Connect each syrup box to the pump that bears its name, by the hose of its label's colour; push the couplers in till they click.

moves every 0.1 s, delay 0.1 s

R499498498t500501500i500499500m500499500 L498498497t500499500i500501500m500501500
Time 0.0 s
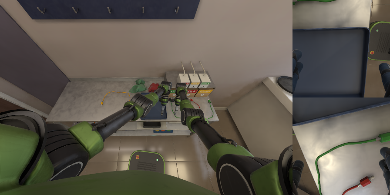C556 R571717365500600500512500599126t500425646i512574647m488574647e563630301 L537706359500600500489500401126t500575645i512426647m488426647e492615312

Rt500509500i500491500m500491500 L498500499502503499500t500491500i500509500m500509500
Rt500512500i500488500m500488500 L499502502505507497500t500488500i500512500m500512500
Rt500511499i500489499m500489499 L498505504507512495500t500489500i500511500m500511500
Rt500510499i500490499m500490499 L498506505509516495500t500489500i500511500m500511500
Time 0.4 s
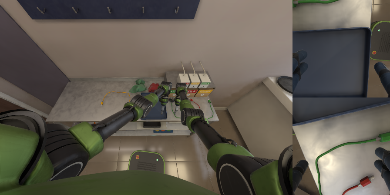C556 R571717365500600500512500599108t500437646i512562647m488562647e563630301 L537707360502600503483504402109t500564646i512438647m488438647e491618310

Rt500511500i500489500m500489500 L497505504509519495500t500489500i500511500m500511500
Rt500512500i500488500m500488500 L497504502509521495500t500489500i500511500m500511500
Rt500512500i500488500m500488500 L495503500508522496500t500489500i500511500m500511500
Rt500512500i500488500m500488500 L494502498508522497500t500489500i500511500m500511500
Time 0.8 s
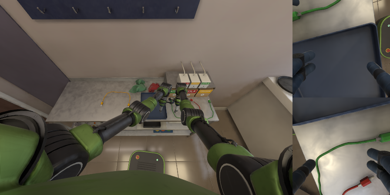C556 R571717365500600500512500599081t500450645i512548647m488548647e563630301 L537709362510599512462514409083t500550646i512451647m488451647e488626304

R497499501502497501500t500512500i500488500m500488500 L493501497508522498500t500489500i500511500m500511500
R493499504505493503500t500512500i500488500m500488500 L492501496508522498500t500489500i500511500m500511500
R490499508508488506500t500512500i500488500m500488500 L492501496508522498500t500489500i500512500m500512500
R489499510509484508500t500512500i500488500m500488500 L491501496508522498500t500488500i500512500m500512500
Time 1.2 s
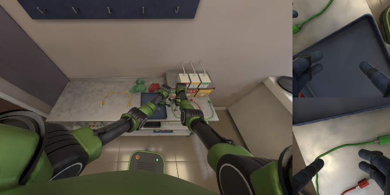C556 R569717366497600504506496600052t500465646i512534647m488534647e563632300 L535709361516597517442523422056t500537646i512464647m488464647e484633298

R490499510510482509500t500504500i500497500m500497500 L491500496509522498500t500488500i500512500m500512500
R491498510510480509500t500514497i500489498m500489498 L490499495510522498500t500491498i500507499m500507499
R494498509510480509500t500503500i500498500m500498500 L489498495511522499500t500496500i500504500m500504500
R497497507509479509500t500513497i500490498m500490498 L487497493511521499500t500492498i500506499m500506499
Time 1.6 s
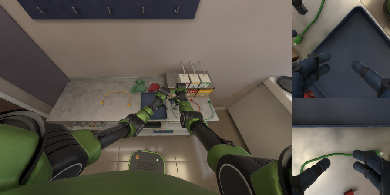C556 R566716370485598512486486598030t500477644i512524646m488524646e563633298 L533709360523595522425531441034t500525645i512475647m488475647e480640291

R501497504508479509500t500498501i500501501m500501501 L485495492511521500500t500484495i500513497m500513497
R504497502507478509500t500508498i500493499m500493499 L482493489511521501500t500501500i500501500m500501500
R504496501507478508500t500495502i500502501m500502501 L478490486511521502500i500496501m500496501
R502495501506478508500 L474488484511521503500
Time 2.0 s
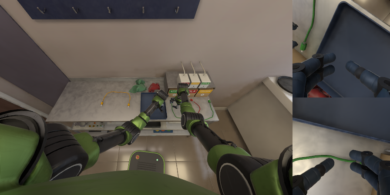C556 R567716372472595515465475590023t500481644i512521646m488521646e564634297 L528707358528592527414537464025t500521644i512479646m488479646e473647281

R499493501507477507500 L471485481510521504500
R495492500507477506500 L468483480510520505500i500499500m500499500
R491491499507477505500 L466480478509520507500
R488489498507477504500t500499500 L465479478509519508500
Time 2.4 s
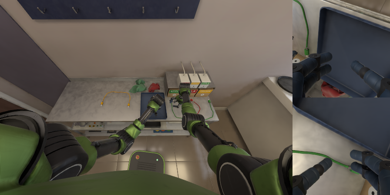C556 R566714373461591513446466577031t500476646i512523646m488523646e565636295 L518702352530590530407535489031t500525645i512476647m488476647e463653270

R485488497508477503500 L468480480508516508500
R483487497508477503500 L474483483506512507500
R482487495508477502500 L483488488504508505500
R482487495508477502500
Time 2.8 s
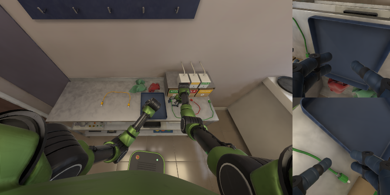C556 R561710372455589510430458558032t500475646i512523646m488523646e563639292 L510697347528590532404528506031t500525645i512476647m488476647e457656262

R482488494509477501500
R481489494509477501500
R482490492509477500500
R482490492509477499500
